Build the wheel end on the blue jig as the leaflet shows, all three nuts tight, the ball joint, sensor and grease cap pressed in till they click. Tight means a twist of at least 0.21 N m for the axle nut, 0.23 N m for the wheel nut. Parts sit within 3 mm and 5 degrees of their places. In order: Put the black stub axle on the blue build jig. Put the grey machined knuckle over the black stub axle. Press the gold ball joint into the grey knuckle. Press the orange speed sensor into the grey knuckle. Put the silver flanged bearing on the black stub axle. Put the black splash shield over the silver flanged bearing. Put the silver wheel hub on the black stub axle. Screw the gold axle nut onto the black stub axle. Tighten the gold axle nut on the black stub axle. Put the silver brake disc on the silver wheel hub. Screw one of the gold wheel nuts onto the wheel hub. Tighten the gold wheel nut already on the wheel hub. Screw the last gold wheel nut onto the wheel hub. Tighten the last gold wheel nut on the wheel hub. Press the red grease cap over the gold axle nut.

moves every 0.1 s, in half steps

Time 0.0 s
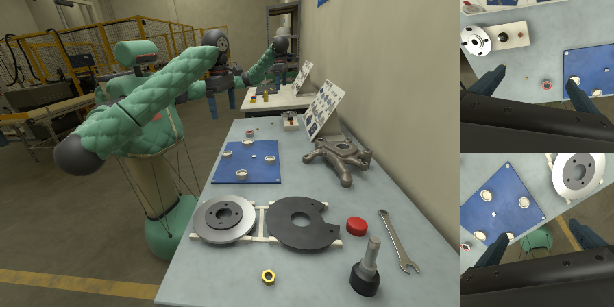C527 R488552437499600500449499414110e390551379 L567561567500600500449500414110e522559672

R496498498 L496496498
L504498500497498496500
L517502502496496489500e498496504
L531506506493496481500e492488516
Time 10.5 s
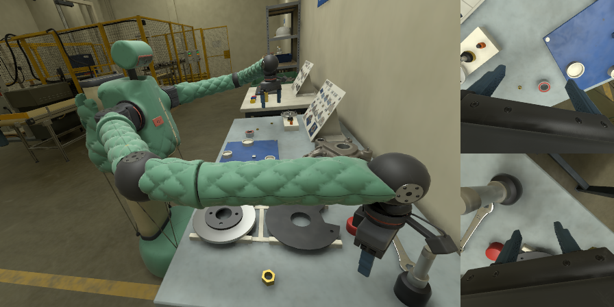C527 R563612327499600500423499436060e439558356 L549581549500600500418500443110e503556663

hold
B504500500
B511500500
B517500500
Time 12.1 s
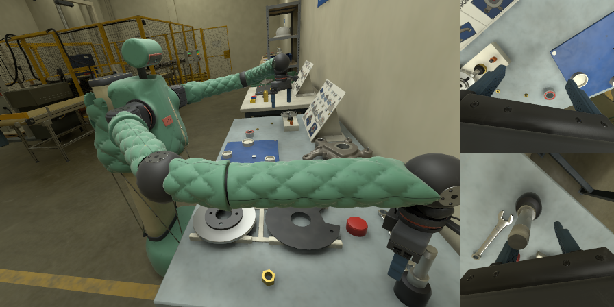C527 R576613324499600501423500436060e452559353 L563581546500600500418500443110e516556660

hold
R503494499
R511496496
R517496493
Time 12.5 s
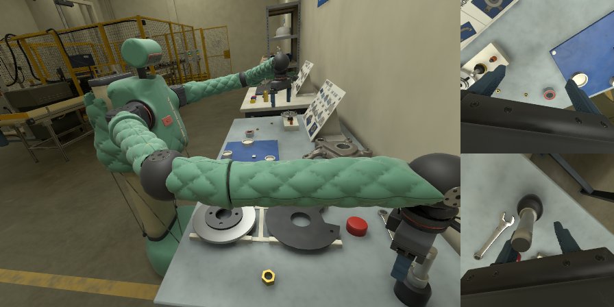C527 R578612323499600501423500436060e454558354 L563581546500600500418500443110e516556660

R519494489498500499500 L499500502
R519492489
R518490491
R512492494498500499500
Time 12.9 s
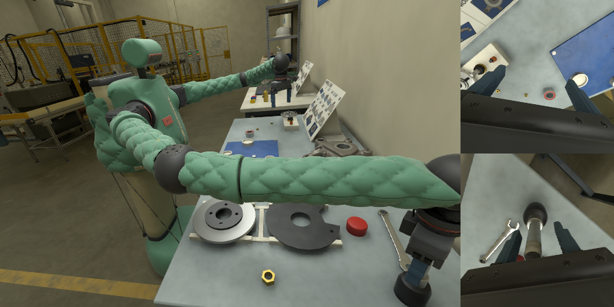C527 R582612321499600501423500436060e460558359 L563581546500600500418500443110e516556660

R507494499
R501494498
hold
hold
hold
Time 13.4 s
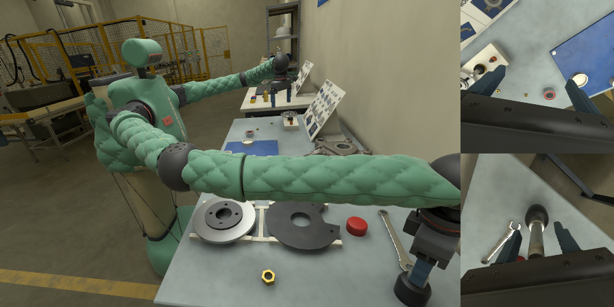C527 R583611320500600500423500436060e462558360 L563581546500600500418500443110e516556660

R498496504500500500460
R498496504500500500460
R496496503500500500460
R496496503500500500460
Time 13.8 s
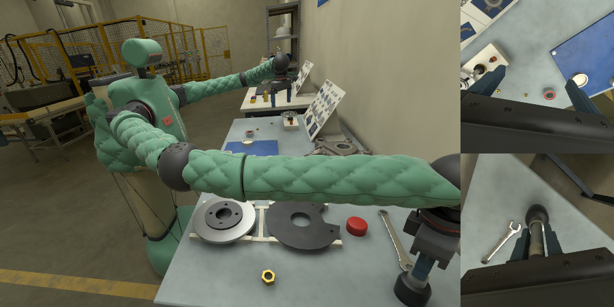C527 R583611320500600500423500436020e462558360 L563581546500600500418500443110e516556660

R496496503498500499474
hold
R496496503500500500500
hold
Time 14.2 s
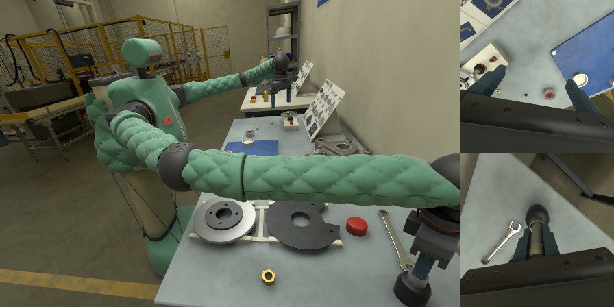C527 R583611320499600500423500436020e462558360 L563581546500600500418500443110e516556660

hold
hold
R495472506
R494448508
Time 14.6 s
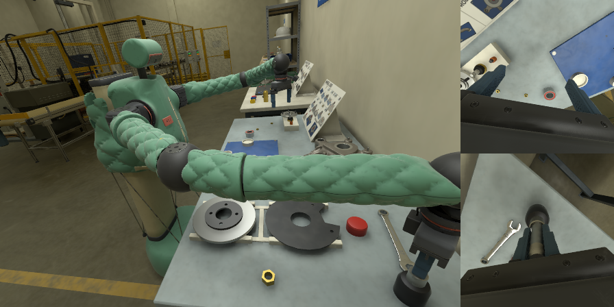C527 R583610320499600500423499436020e462557360 L563581546500600500418500443110e516556660

R493420514
R491402524
R481414540
R477442553
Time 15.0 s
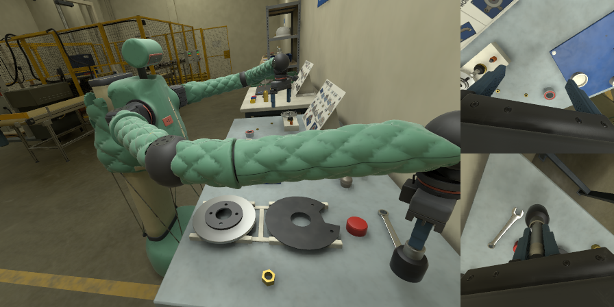C527 R580595326499600500423499436020e458551357 L563581546500600500418500443110e516555660

R471472566
R467486577
R464492585
R465490587
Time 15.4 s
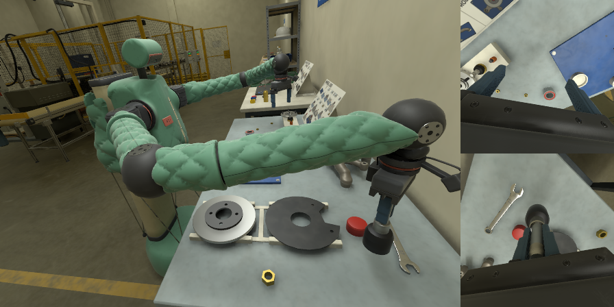C527 R573594342500600500423499436020e448552350 L563581546500600500418500443110e516556660

R464490589
R463490591
R467488588
R467488586
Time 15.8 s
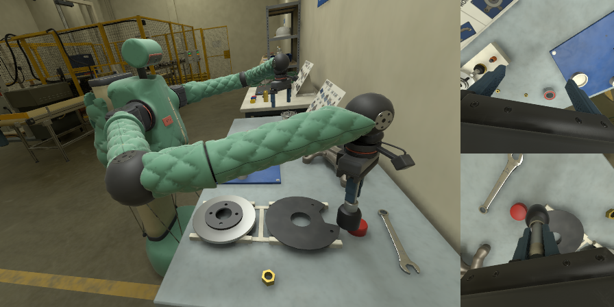C527 R566594361500600500423499436020e441553346 L563581546500600500418500443110e516556660

R469488587e504502502
R467490586
R466490590
R467490593
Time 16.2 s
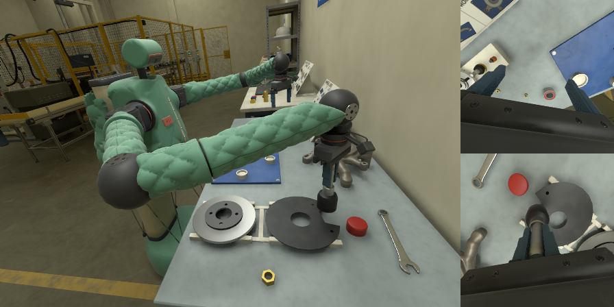C527 R559595379500600500423499436020e437554345 L563581546500600500418500443110e516556660

R467490591
R467492586e514500507
R466492586
R467488586
